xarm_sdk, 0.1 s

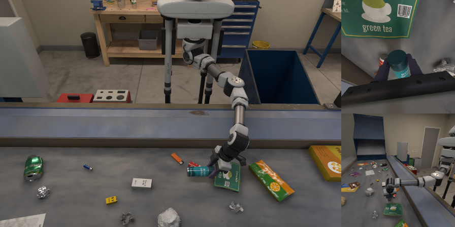R 905 55 906, 1 -38 -93, 100 3 0, 43. Base. Camera 1462 -135 1756, -75 0 -67, -1 100 1
arm.set_servo_cartesian([904.7, 54.8, 906.3, 180.0, 22.1, 91.9])
arm.set_gripper_position(336)
base.move(0.0, 0.0, 0.0)

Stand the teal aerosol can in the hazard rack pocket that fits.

arm.set_servo_cartesian([904.0, 53.8, 909.3, 179.8, 21.7, 91.3])
arm.set_gripper_position(262)
base.move(-0.1, -0.2, 0.0)
